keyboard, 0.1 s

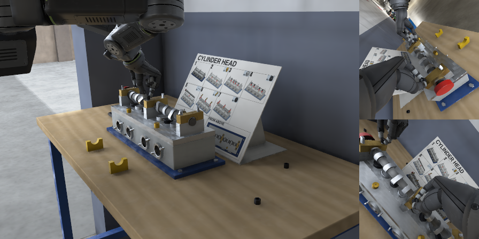R -109 266 1119, 0 100 0, 72 0 69, 3, tips 12 28 105, 13 51 105, 6 38 53, -8 36 47, -18 35 43. L -167 267 1319, 0 100 1, -50 -1 86, 1, tips 15 -30 104, 13 -50 105, 5 -37 53, -9 -36 47, -18 -35 43. Base. Camera 442, -1 30 95, 100 3 0

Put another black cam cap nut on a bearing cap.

R> q10 z2 index 0 1 1 L> e6 x1
